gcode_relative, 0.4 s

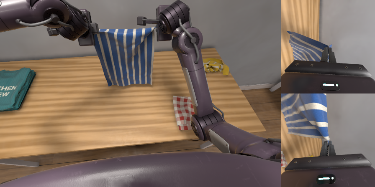R 659 -136 1271, 79 0 -61, 61 1 79, 4. L 658 146 1271, 80 0 -61, 61 0 80, 3. Base. Head -6 57. Camera 126 -6 1593, 54 -5 -84, -10 -100 0

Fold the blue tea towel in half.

T1 G91 G1 X48.8 Y0.0 Z-19.9 A0.2 B-1.0 C-0.2 S6.3
T2 G91 G1 X48.9 Y-0.4 Z-18.9 A-0.1 B-0.8 C0.1 S5.8
